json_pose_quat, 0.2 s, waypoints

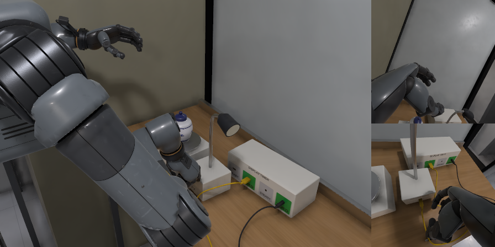R 417 -1 98, -12 46 -88, 64 -64 -42, 11, tips 17 27 108, 26 65 109, 6 44 75, -13 40 67. L 412 243 436, 34 -86 -37, -93 -24 -29, 57, tips 17 -10 124, 27 -83 125, 6 -84 125, -16 -84 121. Base. Camera 13 -675 766, 46 72 -52, 83 -55 -2
{"right": {"position": [0.417, -0.001, 0.098], "rotation": [0.245, -0.904, -0.349, -0.028], "gripper": 0.011, "thumb": [0.017, 0.027, 0.108], "index": [0.026, 0.065, 0.109], "middle": [0.006, 0.044, 0.075], "ring": [-0.013, 0.040, 0.067]}, "left": {"position": [0.412, 0.243, 0.436], "rotation": [0.238, 0.602, -0.567, 0.509], "gripper": 0.057, "thumb": [0.017, -0.010, 0.124], "index": [0.027, -0.083, 0.125], "middle": [0.006, -0.084, 0.125], "ring": [-0.016, -0.084, 0.121]}, "base": [0.000, 0.000, 0.000]}

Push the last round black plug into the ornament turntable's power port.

{"right": {"position": [0.405, -0.007, 0.097], "rotation": [0.269, -0.836, -0.476, -0.041], "gripper": 0.012, "index": [0.026, 0.066, 0.108], "middle": [0.006, 0.044, 0.074], "ring": [-0.013, 0.040, 0.068]}, "left": {"ring": [-0.016, -0.083, 0.121]}, "base": [0.000, 0.000, -0.001]}
